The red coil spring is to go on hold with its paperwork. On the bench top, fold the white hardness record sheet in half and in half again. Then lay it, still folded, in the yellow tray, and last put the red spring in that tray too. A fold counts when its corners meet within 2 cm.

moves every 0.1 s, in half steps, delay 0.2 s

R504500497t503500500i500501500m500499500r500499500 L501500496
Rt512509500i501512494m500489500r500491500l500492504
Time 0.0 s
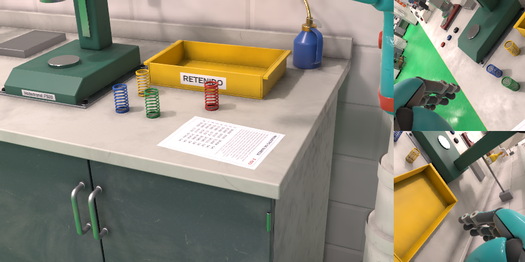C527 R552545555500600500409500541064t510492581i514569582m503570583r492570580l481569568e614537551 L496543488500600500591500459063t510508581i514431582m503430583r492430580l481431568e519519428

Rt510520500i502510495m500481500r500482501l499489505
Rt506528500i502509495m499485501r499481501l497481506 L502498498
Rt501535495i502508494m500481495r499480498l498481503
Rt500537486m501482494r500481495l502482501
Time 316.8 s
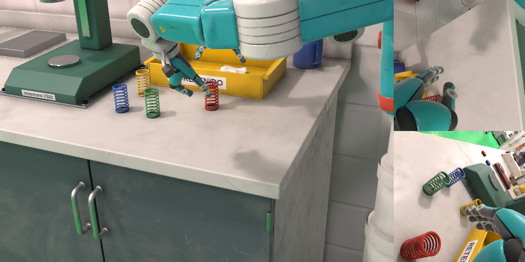C527 R506587511495600501403495526064t501483576i515581576m503584580r490582576l479583554e574570524 L484582454462592512417473451034t521446559i518405563m503398567r494475539l486475536e521538410

hold
hold
hold
hold
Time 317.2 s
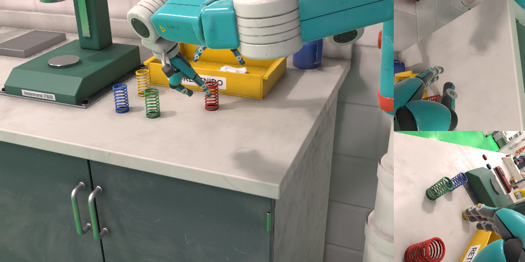C527 R506587511495600501403495525064t501483576i515581576m503584580r490582576l479583554e574570524 L484582454462592512417473451034t521446559i518405563m503398567r494475539l486475536e521538410

R502500502
R503500504
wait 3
R495512507
R486528514
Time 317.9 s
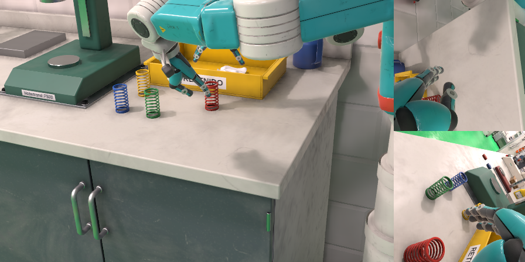C527 R506587512495600501403495525064t501483576i515581576m503584580r490582576l479583554e574570524 L484582455462592512417473451034t521446559i518405563m503398567r494475539l486475536e521538410

R482548517
R484558517
R492556511
R499546504
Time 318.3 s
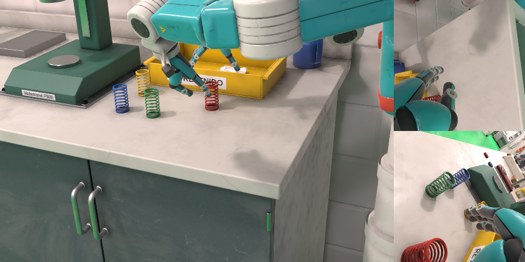C527 R503595514495600501403495525064t501483576i515581576m503584580r490582576l479583554e574571522 L484582455462592512417473451034t521446559i518405563m503398567r494475539l486475536e521538410

R502536500
R502528500
R502516502
R504506501
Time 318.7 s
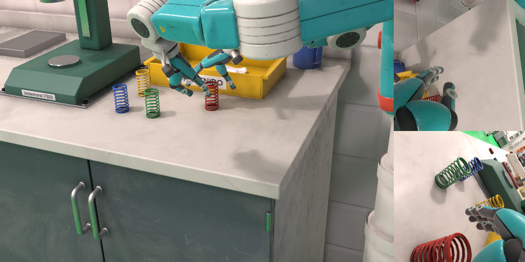C527 R501605515495600501403495525064t501483576i515581576m503584580r490582576l479583554e574573520 L484582454462592512417473451034t521446559i518405563m503398567r494475539l486475536e521538410

hold
hold
hold
Rt500504502i499492505m500488503r501489504
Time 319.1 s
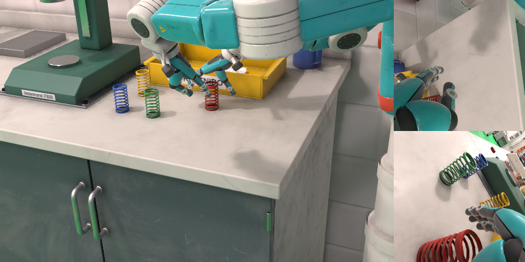C527 R502606515495600501403495525064t501483576i515581576m503584580r490582576l479583554e574573520 L484582455462592512417473451034t521446559i518405563m503398567r494475539l486475536e521538410

Rt501511505i499480507m500482505r501485506
Rt503520505i499480506m499479504r501480506
Rt505526504i500479504m500479501r500479503
Rt504523501i500482500m500480498r500480501
Rr501485498
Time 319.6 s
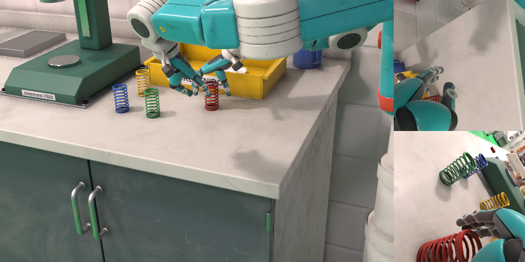C527 R502606515495600501403495525049t504502582i514560583m502561584r491561582l479583554e574573520 L484582455462592512417473451034t521446559i518405563m503398567r494475539l486475536e521538410

Rm500494499r501491498
Rt501507499m500495500
Rt501509498i499496500m500493500
Rt503510498i499495500m500491499
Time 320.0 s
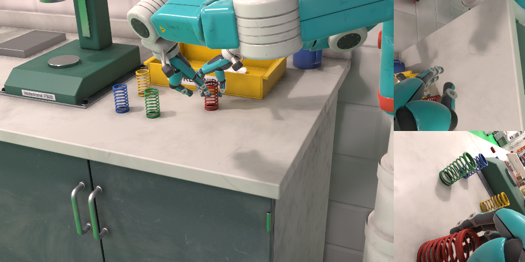C527 R501606515495600501403495525027t506512582i514548583m503550583r492546581l479583554e574573520 L484582455462592512417473451034t521446559i518405563m503398567r494475539l486475536e521538410

Rt504512497i499494499m500489497
Rt505515496i500493499m500488496
Rt504518495i500493497m501488494
R504490499
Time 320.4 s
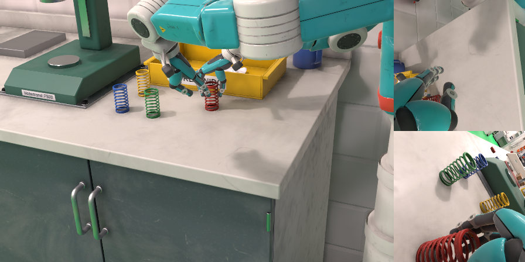C527 R501606515495600501403495525026t509512582i513547583m502548583r492545580l479583554e574573520 L484582454462592512417473451034t521446559i518405563m503398567r494475539l486475536e521538410

R504476499e493490509
R506458499
R508438499
R511420502
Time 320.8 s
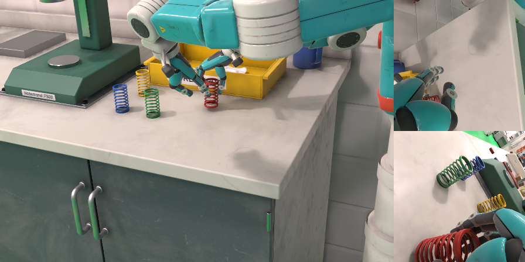C527 R502600515495600501403495525025t512512582i514547582m503547582r492545580l479583554e574572522 L484582455462592512417473451034t521446559i518405563m503398567r494475539l486475536e521539410

R515412508500502500500
R527426526
R543456552500506500500
R554482572500508500500
